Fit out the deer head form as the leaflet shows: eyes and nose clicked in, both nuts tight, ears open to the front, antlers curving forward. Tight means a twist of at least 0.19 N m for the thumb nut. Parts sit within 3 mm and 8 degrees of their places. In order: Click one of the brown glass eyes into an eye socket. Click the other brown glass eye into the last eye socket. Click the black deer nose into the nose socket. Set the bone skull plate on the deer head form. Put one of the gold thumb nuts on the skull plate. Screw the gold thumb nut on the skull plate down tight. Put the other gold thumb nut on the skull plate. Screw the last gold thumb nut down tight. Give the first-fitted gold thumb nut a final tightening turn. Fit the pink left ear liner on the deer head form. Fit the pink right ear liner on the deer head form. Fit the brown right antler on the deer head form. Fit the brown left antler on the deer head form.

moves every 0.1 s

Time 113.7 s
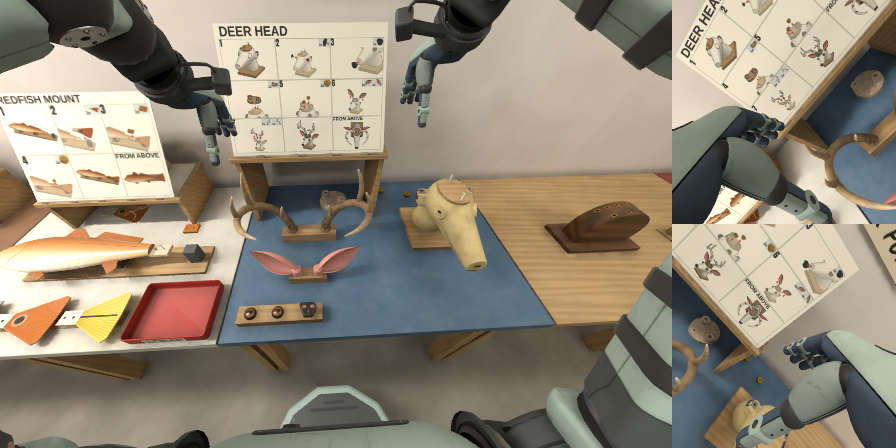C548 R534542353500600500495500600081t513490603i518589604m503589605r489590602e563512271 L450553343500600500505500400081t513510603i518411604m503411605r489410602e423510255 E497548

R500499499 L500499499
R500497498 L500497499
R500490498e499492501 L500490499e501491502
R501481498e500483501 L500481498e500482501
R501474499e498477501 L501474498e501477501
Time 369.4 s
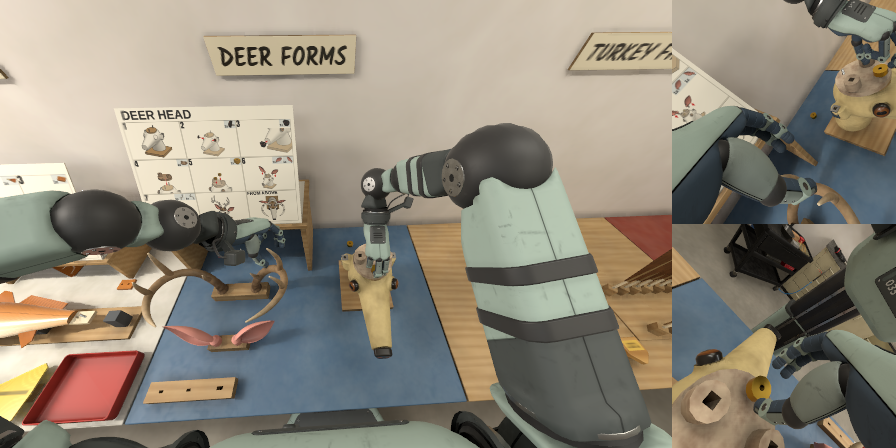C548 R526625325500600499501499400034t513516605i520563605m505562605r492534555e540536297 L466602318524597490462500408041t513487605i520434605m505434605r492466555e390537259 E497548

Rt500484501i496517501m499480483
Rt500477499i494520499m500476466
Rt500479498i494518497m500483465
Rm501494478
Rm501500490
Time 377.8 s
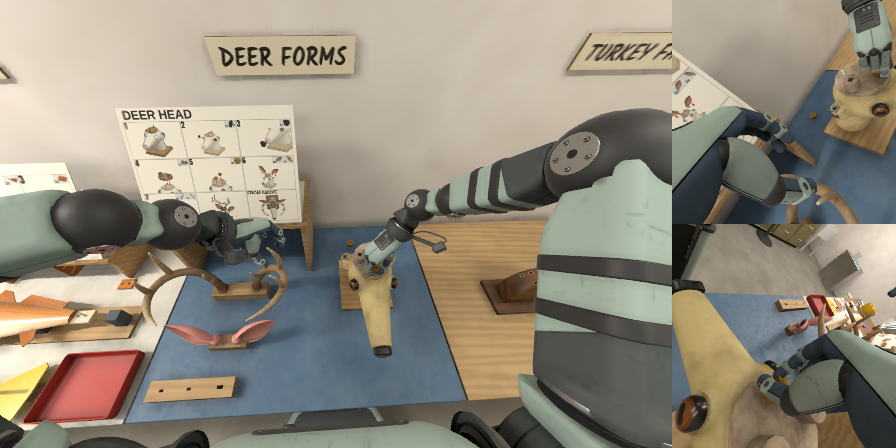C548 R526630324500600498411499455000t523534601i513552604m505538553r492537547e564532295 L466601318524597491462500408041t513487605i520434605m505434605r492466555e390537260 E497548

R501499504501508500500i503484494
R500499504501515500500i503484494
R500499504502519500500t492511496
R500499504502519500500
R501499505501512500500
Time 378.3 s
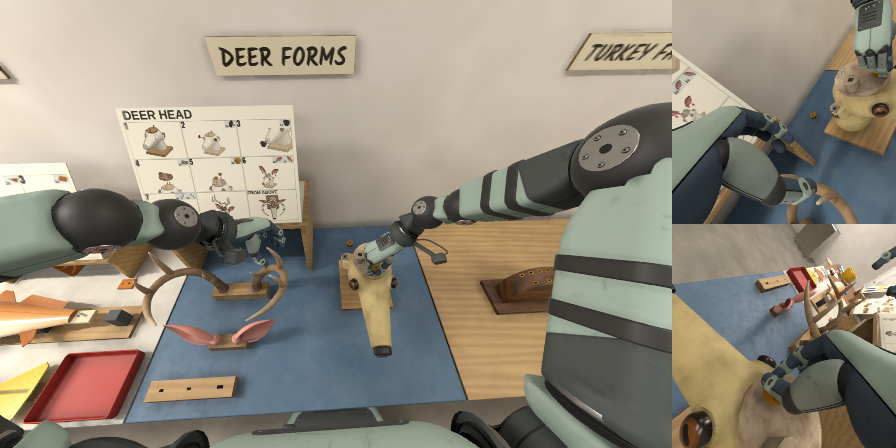C548 R526630324500600499402500480000t521538601i515550604m505538553r492537547e568530293 L466601319524597491462500408041t513487605i520434605m505434605r492466555e390537261 E497548

R501499506501505500500i501485494
R502499506
hold
R502499506t496507497
Rt494501500i501491497m500500502r500499502
Rt492488502i499504500m500498504r500498505
Rt492480503i499512501m500499506r500499506
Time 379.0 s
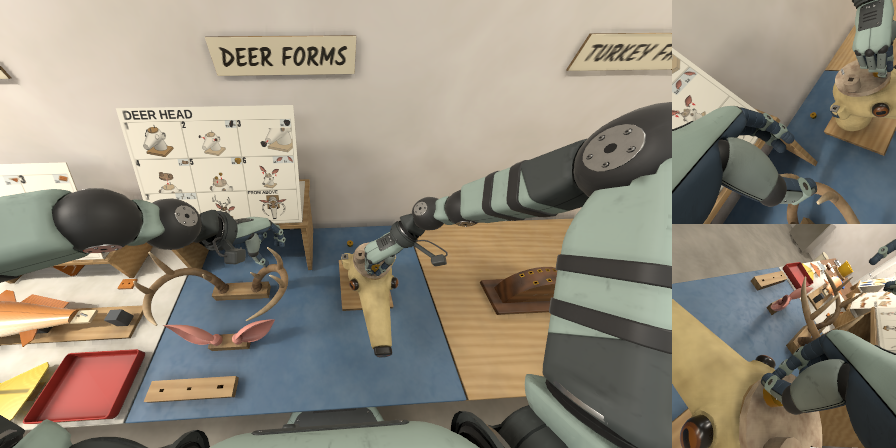C548 R526630324500600498402500482000t521537601i514550604m505538555r492535549e568529292 L466601319524597491462500408041t513487605i520434605m505434605r492466555e391537261 E497548

Rt490477503i498513501m500499507r500499505
Rt489474504i499511501r500499504
Rt487472503i499504500m500499503
Rt485471503m500500502
Rt484472501i500499500
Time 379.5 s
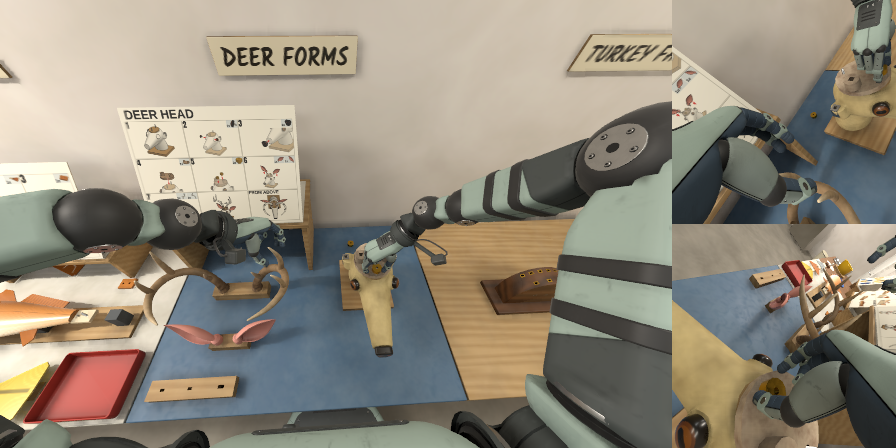C548 R526630325500600499402500483017t518520604i512563605m505536562r492534555e569529292 L466601319524597491462501408041t513487605i520434605m505434605r492466555e391537261 E497548

Rt495495500
Rt503508500
Rt505512501
hold
hold
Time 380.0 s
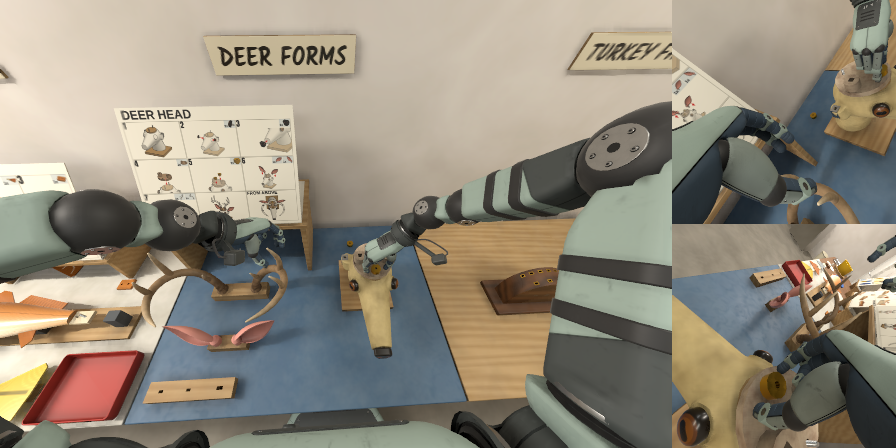C548 R526630325500600500402500482023t511514605i513563605m505536562r492534555e568529291 L466601318524597491462500408041t513487605i520434605m505434605r492466555e390537260 E497548

Rt501502500
hold
hold
hold
hold
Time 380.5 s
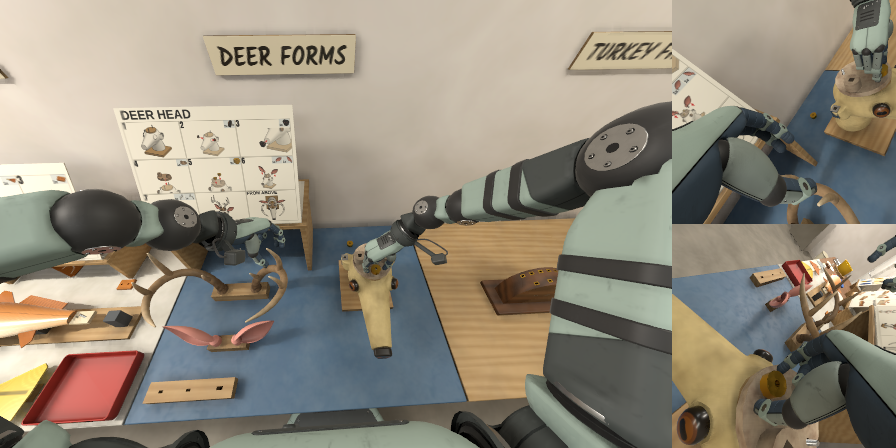C548 R526630325500600500402500482021t512516605i513563605m505536562r492534555e568529291 L466601318524597490462500408041t513487605i520434605m505434605r492466555e390537259 E497548

hold
Rt507500500i503499500
Rt508499500
Rt508499500
Ri503500500
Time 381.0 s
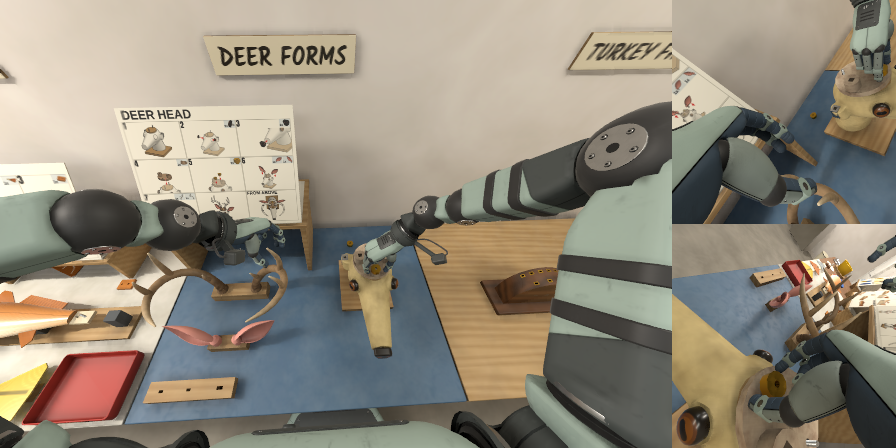C548 R526630325500600500402500482021t520515605i515562605m505536563r492534555e568529291 L466601318524597490462500408041t513487605i520434605m505434605r492466555e390537260 E497548

Rt502500500
hold
hold
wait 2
R499499502
R498499504
